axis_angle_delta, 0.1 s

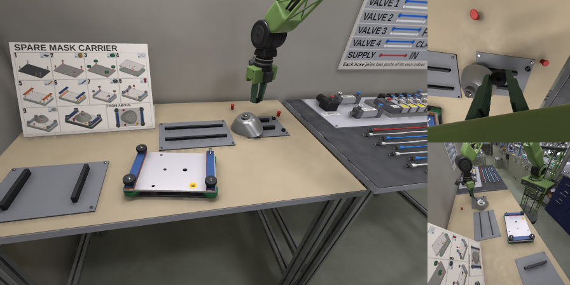R 901 -118 85, 0 0 -100, -9 -100 0, 28. Base. Camera 403 526 446, 61 -54 -58, -63 -78 6

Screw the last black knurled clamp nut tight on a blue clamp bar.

position: -1.3 3.8 0.4; rotation: 0.00 0.00 1.00 16.5; gripper: 0.1
base: 0.0 0.0 0.0
